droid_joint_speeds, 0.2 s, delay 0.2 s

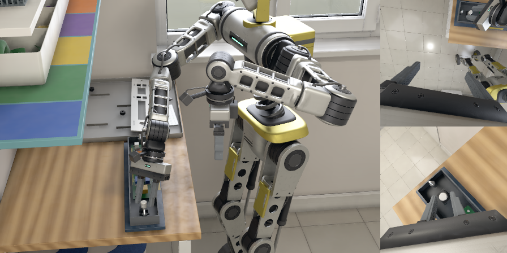R joints 71 -18 -102 46 66 -48 31, 508 205 52, 35 34 -87, 69 -72 -1, 32. L joints 111 80 -90 111 -79 107 -172, 358 380 319, 0 0 -100, -42 -91 0, 110. Torso joints 478. Base. Camera 894 1469 1075, -33 -80 -51, -92 39 -1

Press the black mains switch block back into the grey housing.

[-0.05, 0.06, 0.11, -0.05, 0.23, 0.13, -0.71, 0.71, 0.00, 0.00, 0.00, 0.00, 0.00, 0.00, 0.00, 0.00, 0.000, 0.000, 0.000, 0.00]
